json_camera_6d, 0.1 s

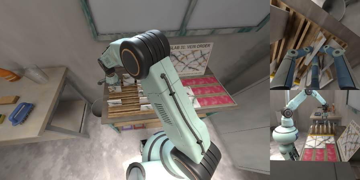R -167 -26 735, -1 54 84, -11 -84 53, 20, tips 0 -16 147, 17 10 147, -16 9 147. Base. Head -6 57. Camera 710, 0 -54 -84
{"arm": {"position": [-0.167, -0.026, 0.735], "rotation": [-0.994, 0.087, -0.063, -0.107, -0.839, 0.534], "gripper": 0.020, "thumb": [0.000, -0.016, 0.147], "index": [0.017, 0.010, 0.147], "middle": [-0.016, 0.009, 0.147]}, "base": [0.000, 0.000, 0.000], "head": [-0.099, 1.001]}

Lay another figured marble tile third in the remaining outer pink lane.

{"arm": {"position": [-0.167, -0.026, 0.735], "rotation": [-0.994, 0.086, -0.064, -0.107, -0.839, 0.533], "gripper": 0.012, "thumb": [0.000, -0.014, 0.147], "index": [0.011, 0.006, 0.147], "middle": [-0.015, 0.009, 0.146]}, "base": [0.000, 0.000, 0.000], "head": [-0.096, 1.001]}
